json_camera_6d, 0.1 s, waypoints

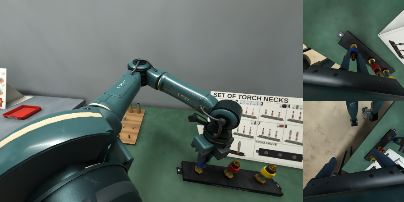R 326 155 30, 0 85 53, -64 -40 65, 110. L 188 210 375, 0 85 53, 95 -16 26, 20. Base. Head 50 32. Camera 488, 0 -85 -53
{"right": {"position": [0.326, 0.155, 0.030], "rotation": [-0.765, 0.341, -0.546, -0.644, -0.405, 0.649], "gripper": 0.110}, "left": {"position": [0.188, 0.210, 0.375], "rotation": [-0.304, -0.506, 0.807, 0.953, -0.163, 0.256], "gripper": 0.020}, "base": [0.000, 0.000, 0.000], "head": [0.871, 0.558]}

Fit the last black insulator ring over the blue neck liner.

{"right": {"position": [0.326, 0.155, 0.030], "rotation": [-0.765, 0.341, -0.546, -0.644, -0.405, 0.649], "gripper": 0.110}, "left": {"position": [0.188, 0.212, 0.376], "rotation": [-0.311, -0.505, 0.805, 0.950, -0.166, 0.263], "gripper": 0.035}, "base": [0.001, 0.000, -0.001], "head": [0.855, 0.557]}
